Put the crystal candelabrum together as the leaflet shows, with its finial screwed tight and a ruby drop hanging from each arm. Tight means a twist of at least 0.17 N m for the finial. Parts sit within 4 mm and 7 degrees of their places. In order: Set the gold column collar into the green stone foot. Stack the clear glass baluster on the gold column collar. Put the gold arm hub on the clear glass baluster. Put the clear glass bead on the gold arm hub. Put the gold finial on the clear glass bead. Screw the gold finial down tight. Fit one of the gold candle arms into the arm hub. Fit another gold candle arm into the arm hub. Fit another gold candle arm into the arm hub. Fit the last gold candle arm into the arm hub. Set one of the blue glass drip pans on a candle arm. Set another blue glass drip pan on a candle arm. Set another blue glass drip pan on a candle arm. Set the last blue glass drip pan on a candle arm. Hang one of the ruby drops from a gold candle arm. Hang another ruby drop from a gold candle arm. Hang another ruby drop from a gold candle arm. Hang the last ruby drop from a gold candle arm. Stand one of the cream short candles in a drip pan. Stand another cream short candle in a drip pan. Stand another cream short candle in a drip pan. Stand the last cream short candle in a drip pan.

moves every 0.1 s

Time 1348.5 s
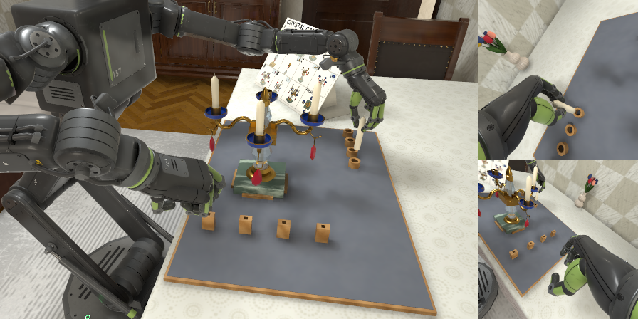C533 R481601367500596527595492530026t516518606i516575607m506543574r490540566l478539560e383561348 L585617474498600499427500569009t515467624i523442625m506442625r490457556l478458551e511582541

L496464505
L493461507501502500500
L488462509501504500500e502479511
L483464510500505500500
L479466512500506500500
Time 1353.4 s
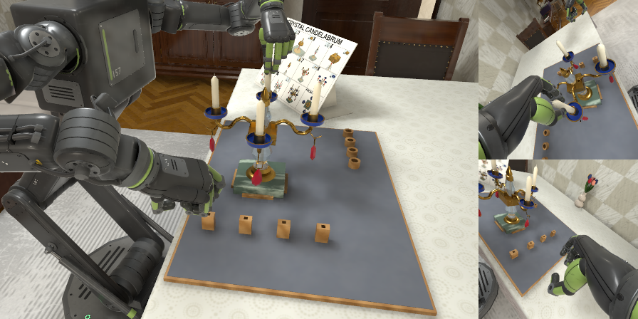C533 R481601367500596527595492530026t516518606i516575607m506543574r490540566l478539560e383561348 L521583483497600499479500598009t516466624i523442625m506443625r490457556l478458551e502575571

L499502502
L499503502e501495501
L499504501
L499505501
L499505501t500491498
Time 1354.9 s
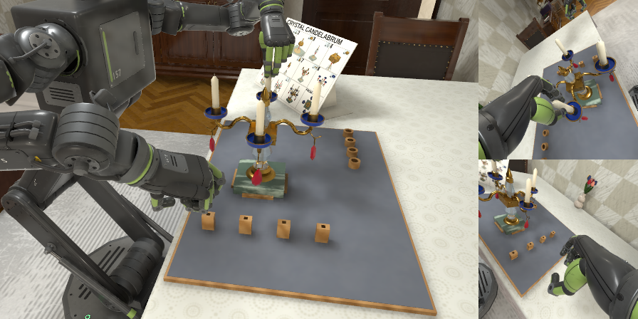C533 R481601367500596527595491530026t516518606i516575607m506543574r490540566l478539560e383562348 L521586483498600499479501598009t516467624i523442625m506443625r490457556l478458551e501575572

L499506502t500499500i500501500m500501500
L499500501t500502500i500498500m500498500
Lt500504500i500496500m500495500
Lt500510500i500489500m500487500r500501502l500501501
Lt500515500i500483500m500481500r500502505l501502505
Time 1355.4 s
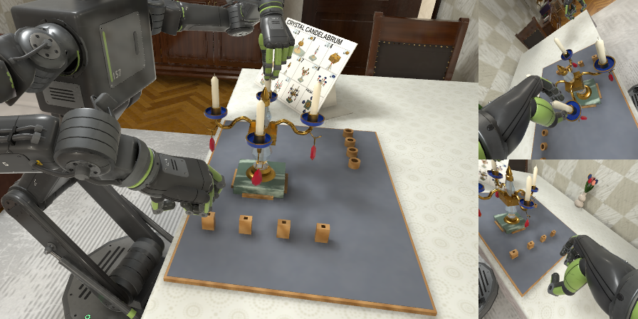C533 R481601367500596527595492530026t516518606i516575607m506543574r490540566l478539560e383562348 L521586483497600499479500598026t516475625i524434625m506433625r490457557l478459552e501576572

Lt499511500i500487500m500487500r500501504l500501503
Lr500503504l501502503
Lr500502504l501502503
hold
Lr500500502
Lt500499500r500500502l500500501
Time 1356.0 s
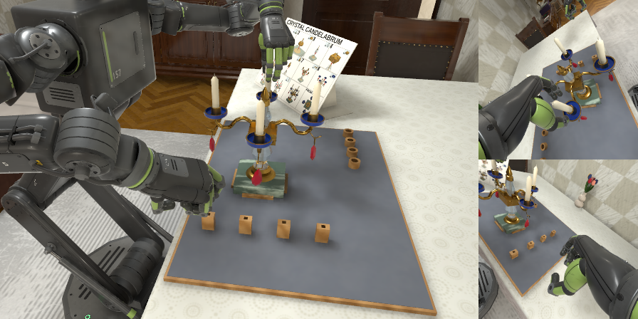C533 R481601367500596527595492530026t516518606i516575607m506543574r490540566l478539560e383562348 L521586483497600499479500598045t515483625i524424625m507424625r490460564l479462558e501576572

L499498501l500500501
L499493502
L499484502r500499501l500499501
L499476502
L499471504
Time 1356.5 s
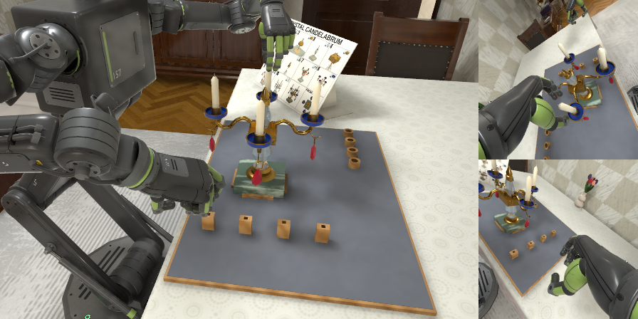C533 R481601367500596527595492530026t516518606i516575607m506543574r490540566l478539560e383562348 L521578484498600499480501598044t515483625i524424625m507424625r490460566l479461559e502573570

L500470507500499500500l500500501
L502476515500497500500
L505485525501495500500
L506492533501494500500
L506495537500494500500
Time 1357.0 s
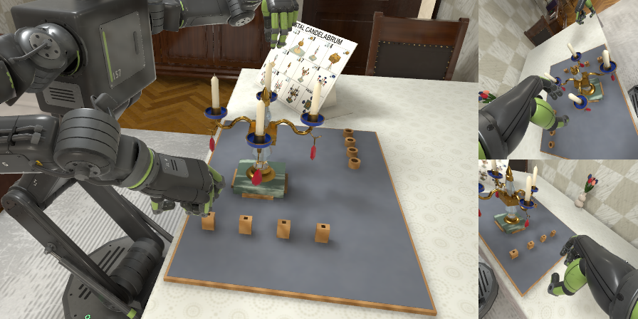C533 R481601367500596527595492530026t516518606i516575607m506543574r490540566l478539560e383562348 L523567495498600500472500596044t515483625i524424625m507424625r490460566l479461560e501567574

L507497538500493500500
L508497538500493499500
L507497538500493499500e481492521
L507497537501493500500
L506497534501494500500
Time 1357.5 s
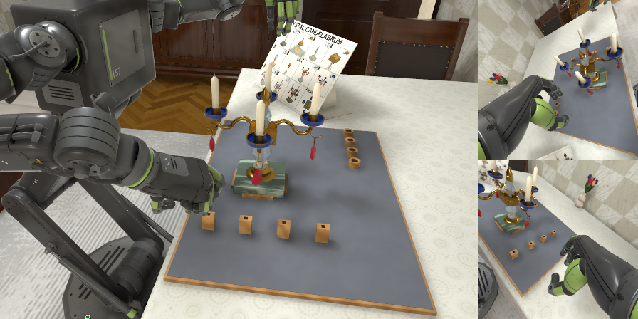C533 R481601367500596527595492530026t516518606i516575607m506543574r490540566l478539560e383561348 L528565515498600500460500592044t515483625i524424625m507424625r490460566l479461560e490565587

L504498530500495500500
L503501521500496500500
L502506513
L501507505501499500500
hold
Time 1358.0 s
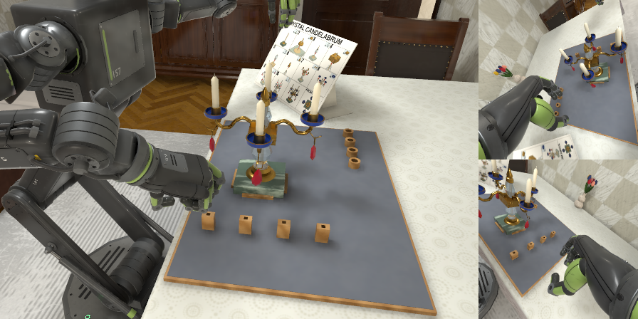C533 R481600367500596527595492530026t516518606i516575607m506543574r490540566l478539560e383561348 L529563523498600500455499589044t515483625i524424625m507424625r490460566l479461560e485564591

L499507500
hold
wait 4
L499509500
L499511500
L499512500
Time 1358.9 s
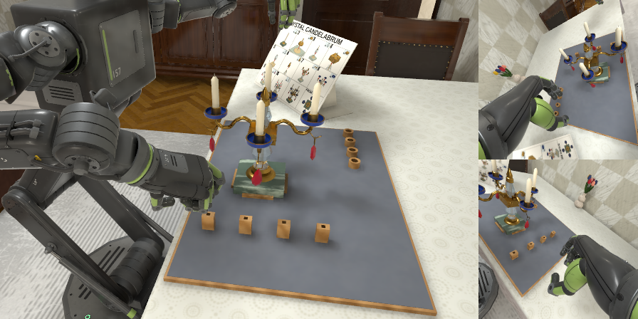C533 R481600367500596527595492530026t516518606i516575607m506543574r490540566l478539560e383561348 L529563523498600500455499589044t515483625i524424625m507424625r490460566l479461560e485564591

hold
L499509500
hold
hold
hold
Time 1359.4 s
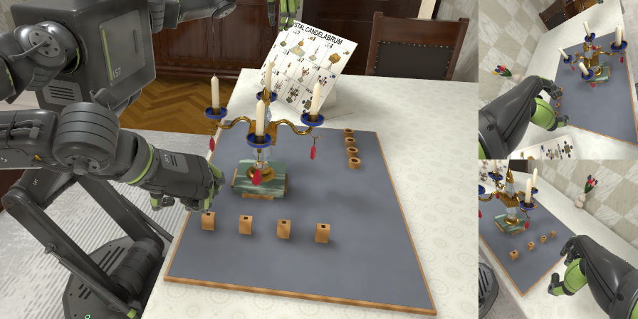C533 R481600367500596527595492530026t516518606i516575607m506543574r490540566l478539560e383561348 L529564523498600500455499589044t515483625i524424625m507424625r490460566l479461560e485565592

hold
hold
hold
hold
hold
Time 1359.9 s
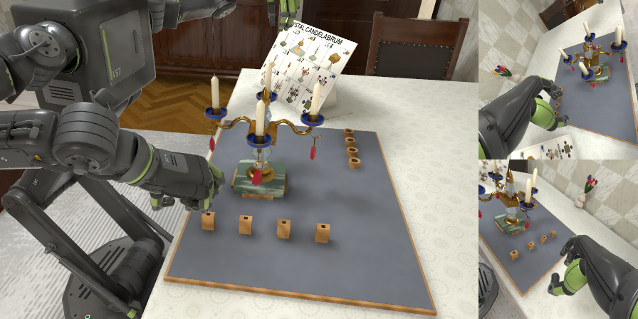C533 R481600367500596527595492530026t516518606i516575607m506543574r490540566l478539560e383561348 L529564523498600500455499589044t515483625i524424625m507424625r490460566l479461560e485565592

done
